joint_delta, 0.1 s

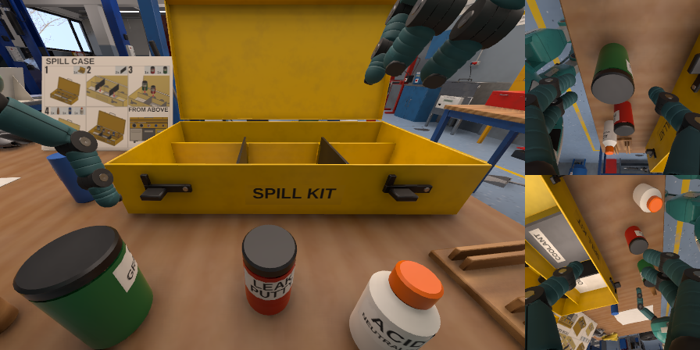R joints 80 61 -44 121 104 -92 -86, 363 -106 1075, 0 29 -96, -97 25 7, 69, tips 0 -44 145, 12 43 147, -12 43 147. L joints 82 79 -72 141 -84 67 73, 286 158 966, -2 -26 -97, 100 -9 0, 85, tips 0 52 145, 12 -50 146, -12 -50 146. Torso joints 485. Base. Head 0 30. Camera 199 0 1066, 87 0 -50, 0 -100 0

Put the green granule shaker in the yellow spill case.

R482504516524519502431501t500500500i500500500m500500500 L494493495500486497506499t500499500
